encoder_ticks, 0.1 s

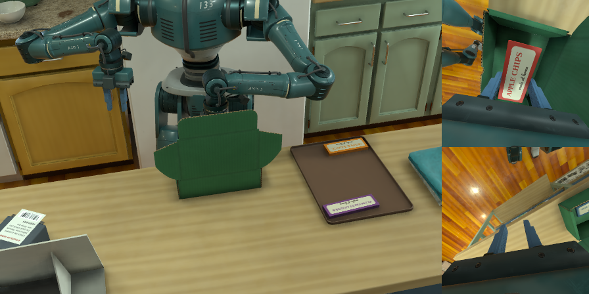R joints 69 55 -66 137 81 -103 78, 329 -190 1042, 10 0 -100, 0 100 0, 35. L joints 64 38 -70 113 72 -101 -1, 403 134 977, -1 0 -100, 94 34 0, 54. Torso joints 466. Base. Camera 1703 409 1938, -79 -16 -59, -17 98 -4
2838,2672,1300,3606,2975,882,2933,35,2774,2478,1256,3332,2873,896,2040,54,466,0,0,2048

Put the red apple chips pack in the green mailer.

2837,2672,1301,3606,2975,883,2933,35,2729,2456,1221,3288,2807,953,2022,49,466,0,0,2048
